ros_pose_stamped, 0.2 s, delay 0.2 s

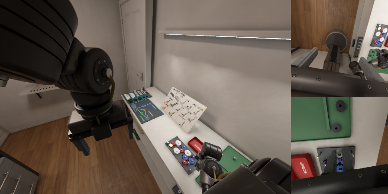R 236 -449 75, 0 -1 -100, -28 96 -1, 15. L 317 -1 537, 0 0 -100, 0 -100 0, 110. Base. Head -23 34. Camera 132 -34 800, 76 -32 -57, -39 -92 0
right_pose: {position: {x: 0.2360, y: -0.4493, z: 0.0749}, orientation: {x: 0.142, y: -0.990, z: 0.003, w: 0.001}}
right_gripper: {position: 0.0148}
left_pose: {position: {x: 0.3165, y: -0.0010, z: 0.5366}, orientation: {x: -1.000, y: -0.001, z: 0.001, w: 0.000}}
left_gripper: {position: 0.1100}
base: {forward: 0.0000, left: 0.0000, turn_left: 0.000}
head: {pan: -0.399, tilt: 0.601}

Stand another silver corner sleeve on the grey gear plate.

right_pose: {position: {x: 0.2557, y: -0.4072, z: 0.0722}, orientation: {x: 0.142, y: -0.990, z: 0.000, w: -0.002}}
right_gripper: {position: 0.0000}
left_pose: {position: {x: 0.3164, y: -0.0014, z: 0.5366}, orientation: {x: -1.000, y: -0.001, z: 0.000, w: 0.000}}
base: {forward: -0.0001, left: 0.0000, turn_left: 0.000}
